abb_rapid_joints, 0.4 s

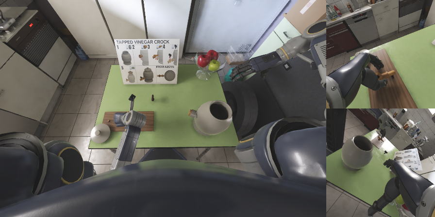R joints 71 86 -83 55 119 -102 -102, 440 -450 262, 0 0 -100, -1 100 0, 96, tips 15 -29 113, 21 123 113, 4 124 114, -12 124 111, -29 119 90. L joints 20 -17 -41 112 -52 -89 109, 359 209 71, 37 -2 -93, -5 -100 0, 37, tips 15 -20 124, 24 -73 125, 7 -73 126, -10 -40 66, -21 -40 60. Torso joints 612. Base. Camera 95 -6 692, 44 -2 -90, -6 -100 0
T_ROB_R: MoveAbsJ [70.7,86.1,-83.2,55.1,119.4,-102.3,-101.6], vmax, fine, tool0;
T_ROB_R: g_MoveTo 96.0;
T_ROB_R: Set_thumb [14.9,-29.2,113.1];
T_ROB_R: Set_index [21.3,122.7,112.7];
T_ROB_R: Set_middle [4.3,123.7,114.3];
T_ROB_R: Set_ring [-12.3,123.8,110.6];
T_ROB_R: Set_little [-29.0,119.5,90.0];
T_ROB_L: MoveAbsJ [19.9,-16.7,-40.9,112.5,-52.0,-89.5,109.4], vmax, fine, tool0;
T_ROB_L: g_MoveTo 37.4;
T_ROB_L: Set_thumb [15.1,-20.5,124.2];
T_ROB_L: Set_index [23.9,-72.7,125.4];
T_ROB_L: Set_middle [6.5,-73.0,125.6];
T_ROB_L: Set_ring [-10.2,-40.3,66.1];
T_ROB_L: Set_little [-21.4,-39.5,59.5];
Set_torso [612.2];
Set_base [0.0,0.0,0.0];

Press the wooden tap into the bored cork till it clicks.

T_ROB_R: Set_thumb [14.8,-29.4,113.0];
T_ROB_R: Set_middle [4.3,124.0,113.9];
T_ROB_R: Set_ring [-12.4,123.8,110.6];
T_ROB_R: Set_little [-29.2,120.1,89.3];
T_ROB_L: MoveAbsJ [19.8,-18.0,-39.3,107.1,-52.6,-84.6,113.5], vmax, fine, tool0;
T_ROB_L: g_MoveTo 11.4;
T_ROB_L: Set_thumb [15.2,-35.3,124.3];
T_ROB_L: Set_index [23.9,-60.7,125.4];
T_ROB_L: Set_middle [6.5,-62.1,124.8];
T_ROB_L: Set_ring [-10.2,-40.4,65.4];
T_ROB_L: Set_little [-21.2,-39.5,59.6];
Set_base [0.0,0.1,0.0];
